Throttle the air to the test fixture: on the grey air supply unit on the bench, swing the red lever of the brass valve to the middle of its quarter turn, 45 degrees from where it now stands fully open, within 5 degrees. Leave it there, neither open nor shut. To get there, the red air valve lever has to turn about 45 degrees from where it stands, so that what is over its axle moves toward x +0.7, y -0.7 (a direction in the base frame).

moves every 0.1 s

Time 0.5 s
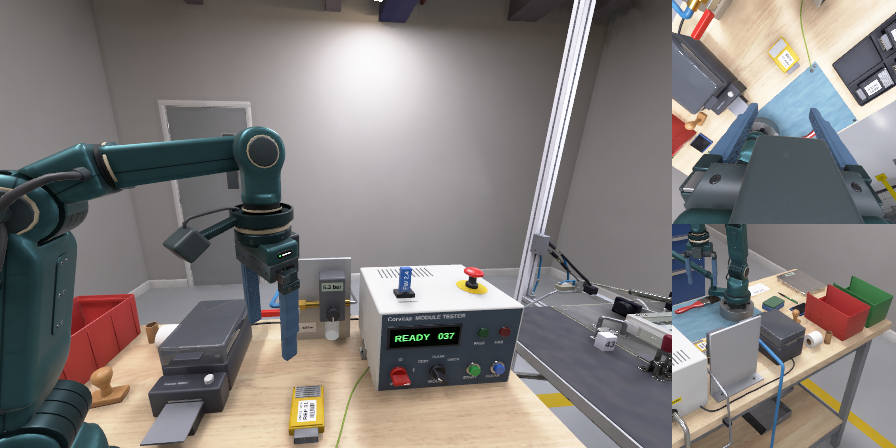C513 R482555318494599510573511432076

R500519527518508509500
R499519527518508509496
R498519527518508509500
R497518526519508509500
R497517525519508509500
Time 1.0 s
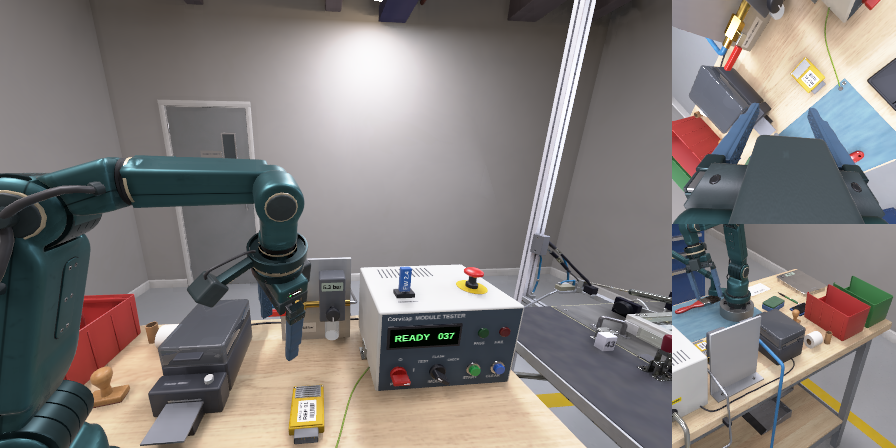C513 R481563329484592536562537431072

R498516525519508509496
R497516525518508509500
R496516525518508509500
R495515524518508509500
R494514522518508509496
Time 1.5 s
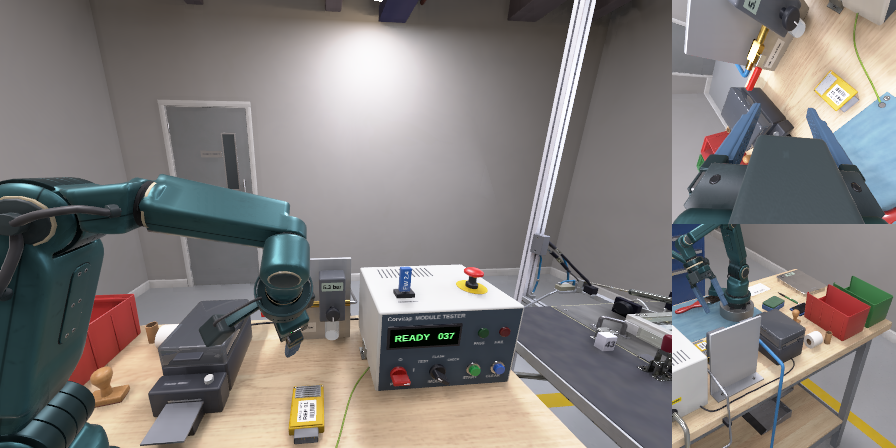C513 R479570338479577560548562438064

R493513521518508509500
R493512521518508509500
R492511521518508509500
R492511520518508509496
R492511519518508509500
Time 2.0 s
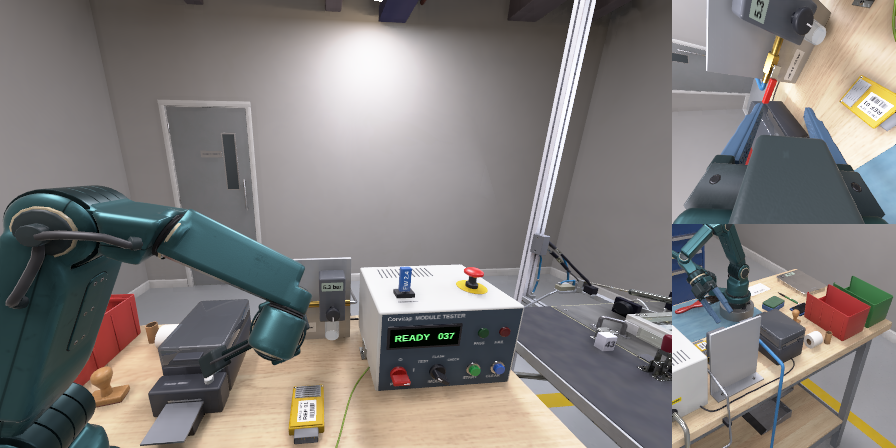C513 R476575347477557579533581452060

R492511518518508509500
R492510518518508509500
R491509518518508509496
R491508518518508509500
R490508517518508509500
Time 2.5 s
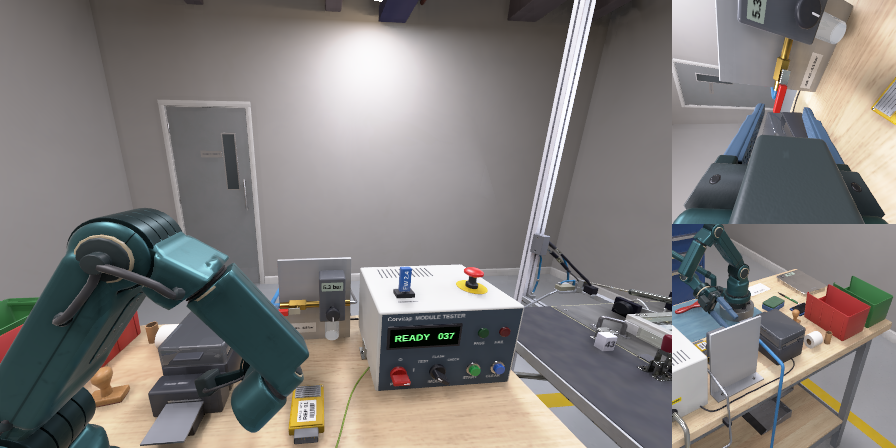C513 R472579354481532593517594471056

R490508516518508509500
R489508515518508509496
R489507514518508509500
R488507513518508509500
R491506510514507508500
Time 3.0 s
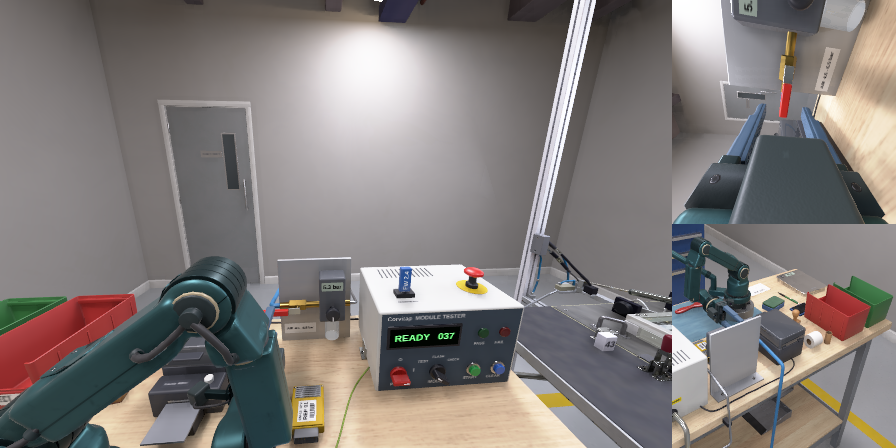C513 R468582360489505599502600495052

hold
hold
hold
hold
hold
R499500509500500500494
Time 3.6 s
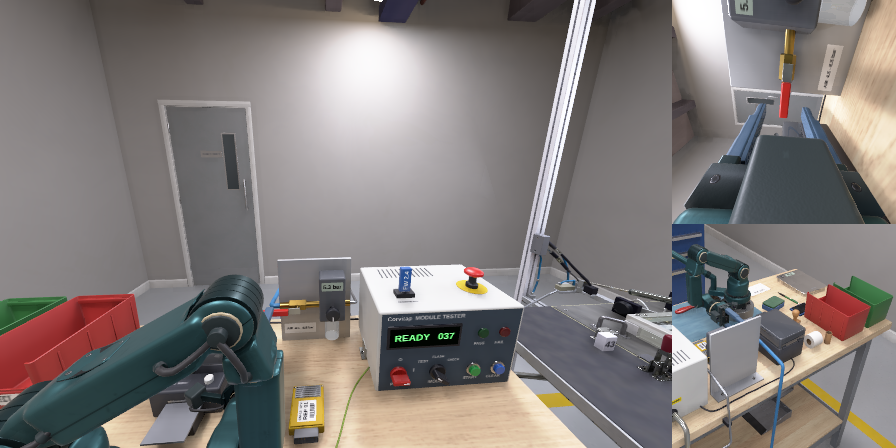C513 R467583361492500600499600500052

R498500518500500500488
R497500525
R496500526500500500496
R497501524
R497501521
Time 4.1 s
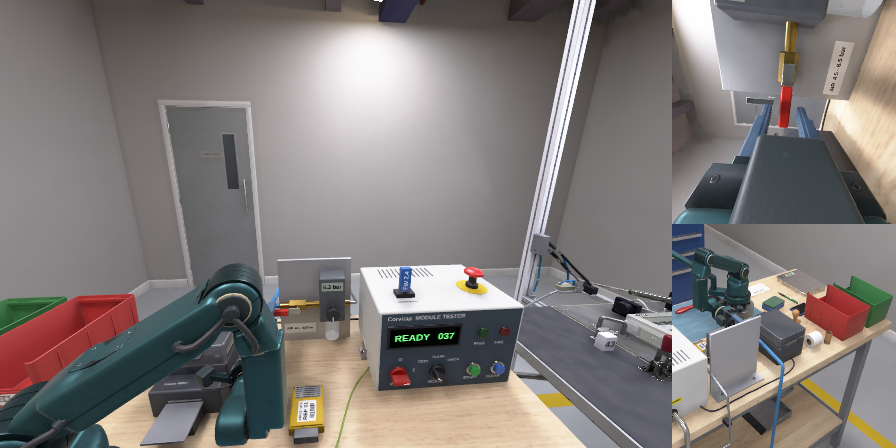C513 R466583370492500600499600500036

R498501514
hold
hold
R500500501501500500464
R500500500
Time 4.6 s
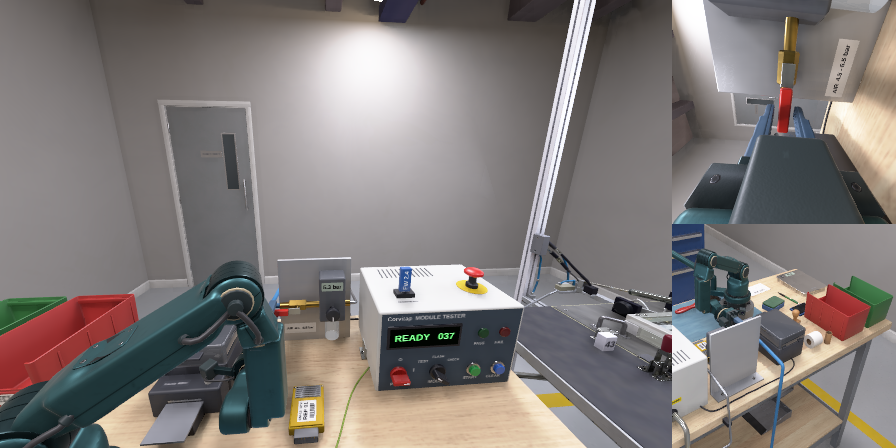C513 R465583373492499600499600501016

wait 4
R500499500500500502500
R500498500499500505500
R501496500499500509500
R501494500499500512500
R501492500499500515500
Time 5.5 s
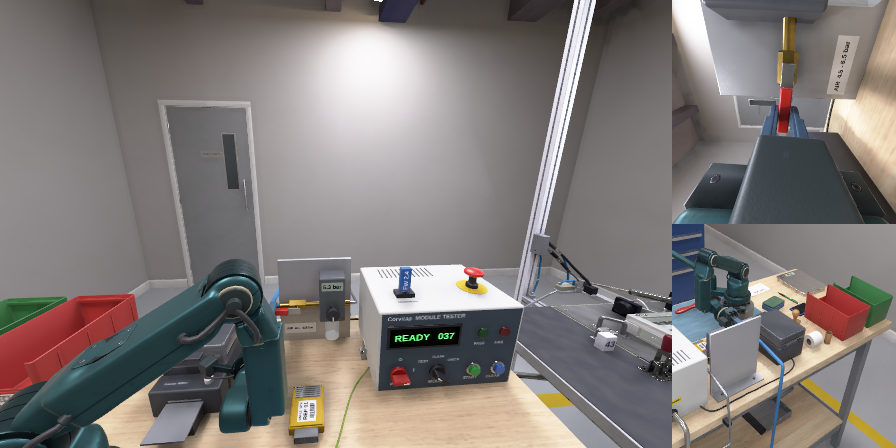C513 R465583373492499600492600500015

R501492500499500516500
R502492500499500516500
R502492500499500516500
R502492500499500516500
R503492500499500516500
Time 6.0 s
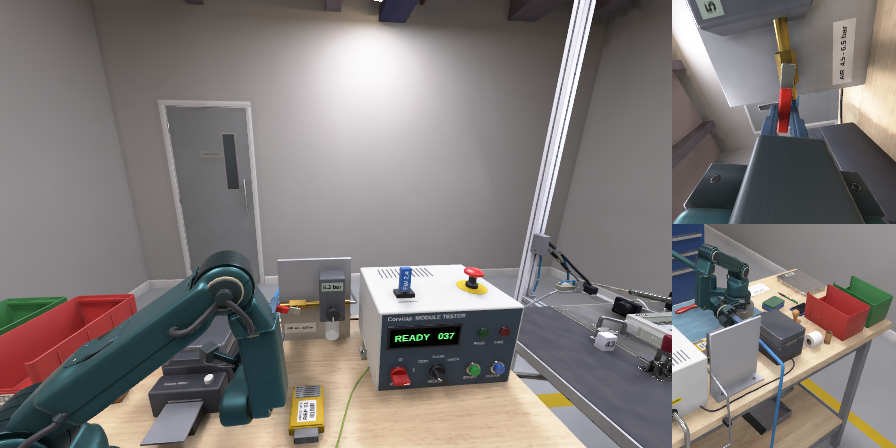C513 R466580373492499600470596498016

R503492500499500516500
R503491500499500516500
R504491500499500517500
R504491500499500517500
R504492501499500516500
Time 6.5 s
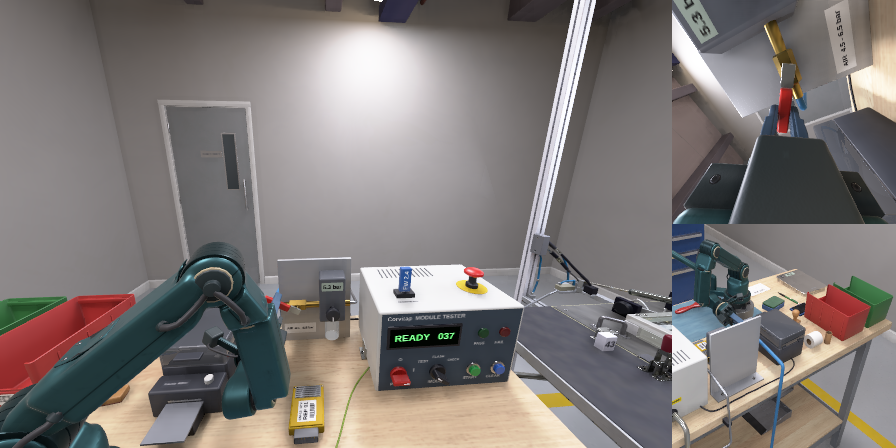C513 R467577373492500600449586497015

R504493501499500515500
R505493500499500515500
R505493500499500515500
R505494500499500513500
R504495500500500510500
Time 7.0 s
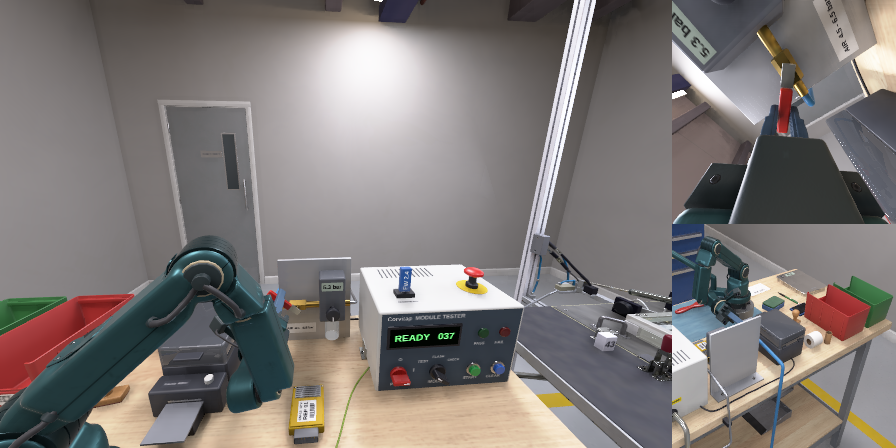C513 R469574373492500600433574495016

R503496500500500506500
hold
hold
R501498500
hold
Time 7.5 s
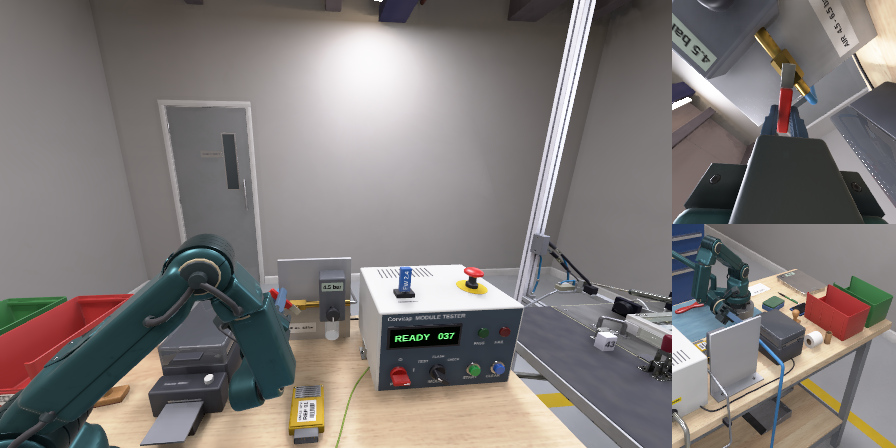C513 R469574373492500600428570495015

hold
R501499500500500499521
hold
hold
R499501500500500500500
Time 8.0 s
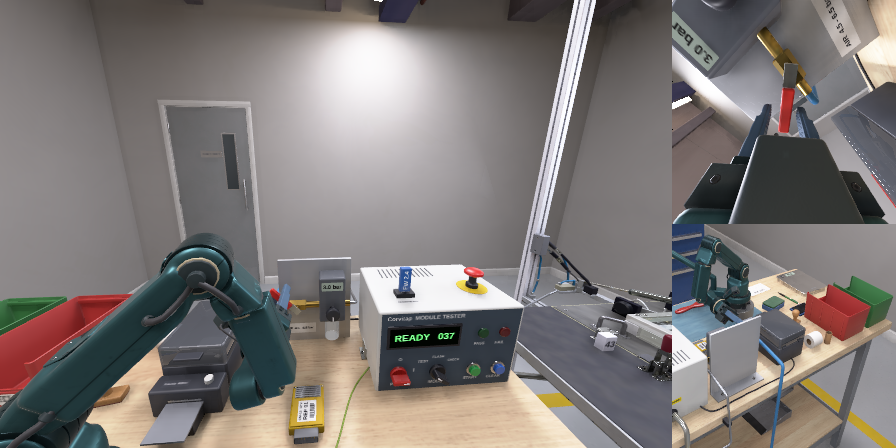C513 R469573373492500600429570495036

R500501497500500500504
R500500491
R501500483500500500508
R502499474
R502497468500500500520
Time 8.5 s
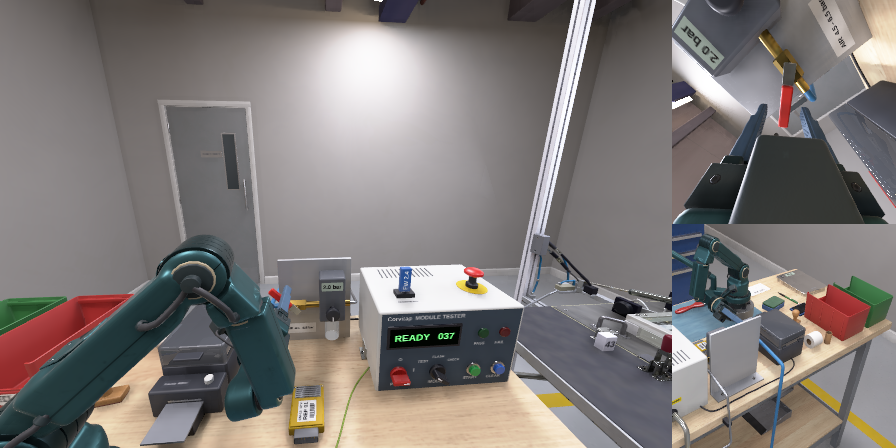C513 R470573369492500600429570495048

R502493465
R502489465500500500511
R502485467
R501487474
R500491485
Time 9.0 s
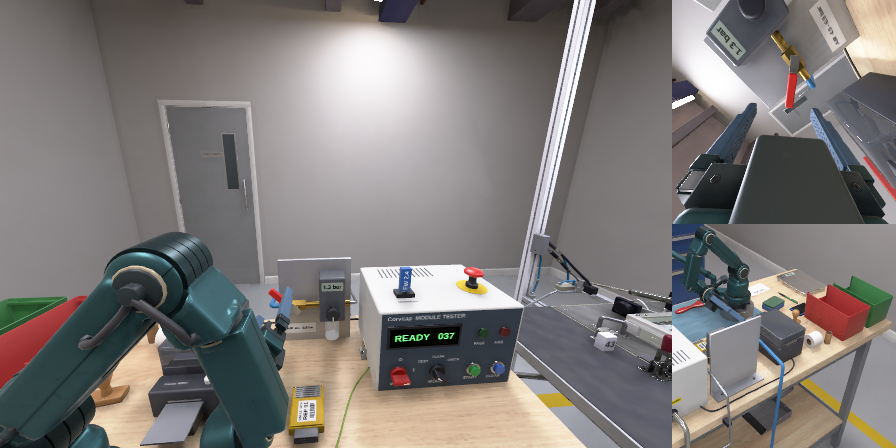C513 R471569355493500600429570495079

R500496493
hold
hold
hold
hold
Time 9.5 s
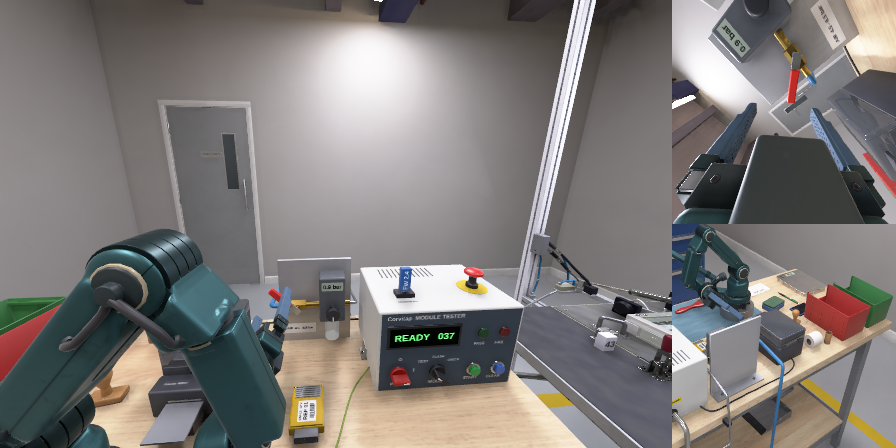C513 R471568353492500600429570495079

hold
hold
hold
hold
hold
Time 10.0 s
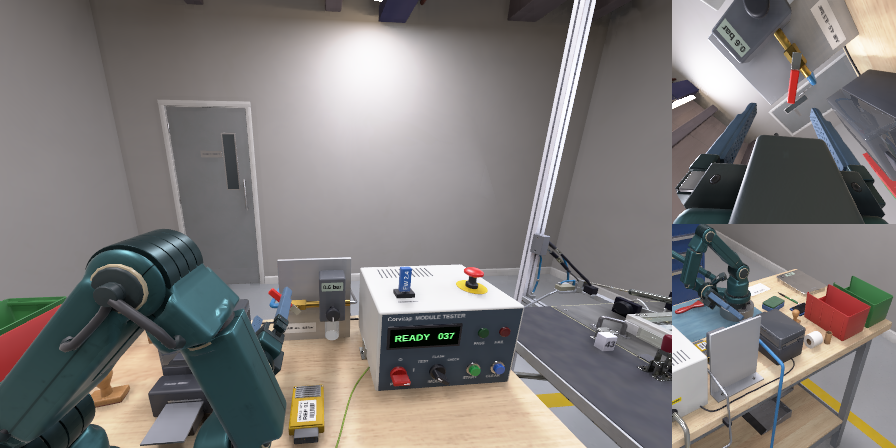C513 R471568353493500600429570495079

hold
hold
hold
hold
hold
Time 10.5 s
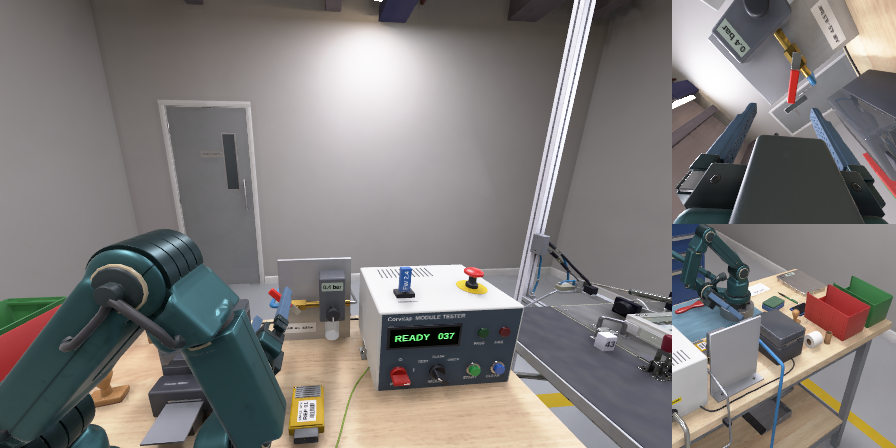C513 R471568353493500600429570495079

hold
hold
hold
hold
hold
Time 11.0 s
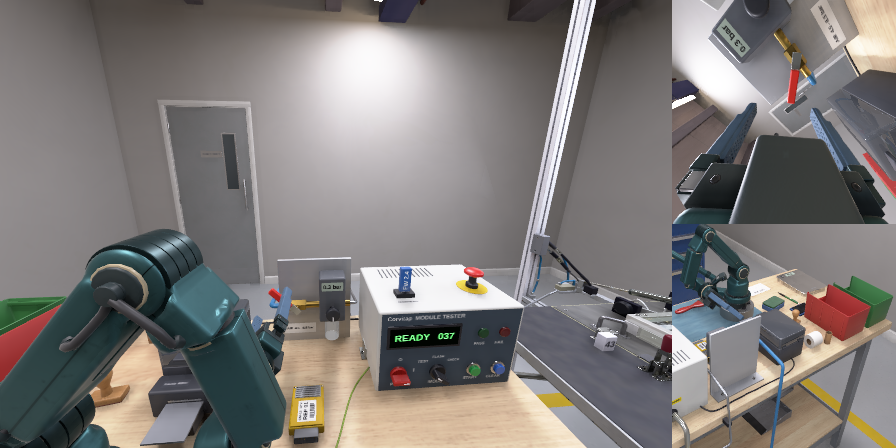C513 R471568353493500600429570495079

done
